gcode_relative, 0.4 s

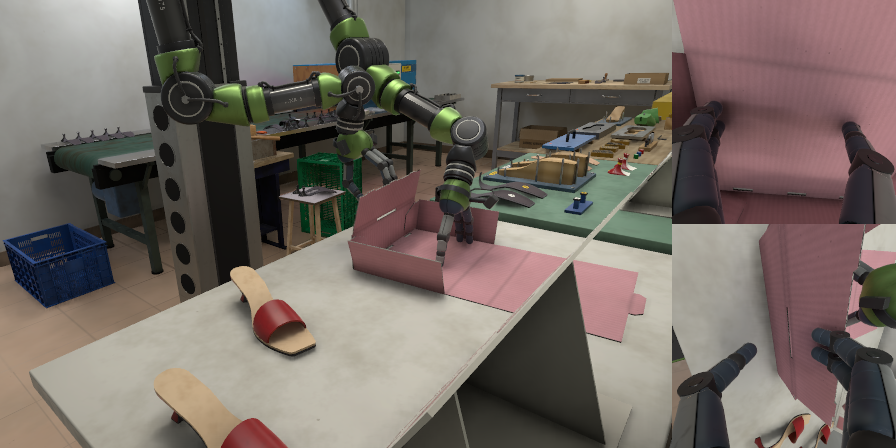R 404 37 925, 48 0 -88, 88 0 48, 60, tips 0 -39 145, 12 38 147, -12 38 147. L 582 68 816, 0 0 -100, 3 -100 0, 126, tips 0 75 145, 12 -74 147, -12 -74 147. Base. Camera 924 -817 1213, -56 76 -34, 81 58 -4

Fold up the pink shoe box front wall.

T1 G91 G1 X17.5 Y-1.0 Z-4.0 A-0.1 B2.1 C0.1 S61.8
T1 M100 (middle) 0.0 -0.9 -0.7
T2 G91 G1 X0.0 Y0.0 Z0.0 A0.0 B0.0 C0.0 S117.1
